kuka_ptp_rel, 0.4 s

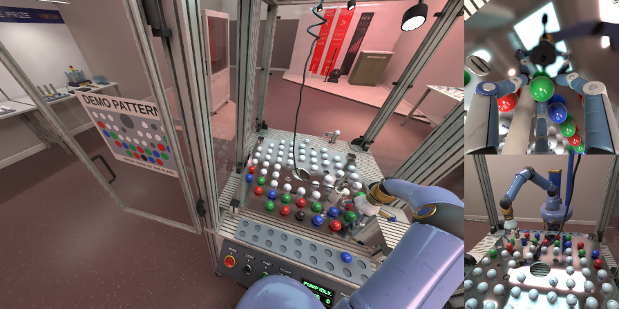R joints 37 53 19 74 -10 53 -143, 592 -226 77, 8 10 -99, -56 83 4, 54, tips 0 -35 147, 31 18 146, -30 17 146. Torso joints 542. Base. Head 20 39. Camera 21 180 778, 73 27 -63, 34 -94 0

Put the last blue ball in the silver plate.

PTP_REL {A1 2.59, A2 -8.29, A3 0.84, A4 8.54, A5 0.72, A6 0.14, A7 0.04}
GRIP(55.5)
SET_index({index_x -1.0, index_y -0.5, index_z 0.2})
SET_middle({middle_x -0.6, middle_y 0.9, middle_z 1.1})
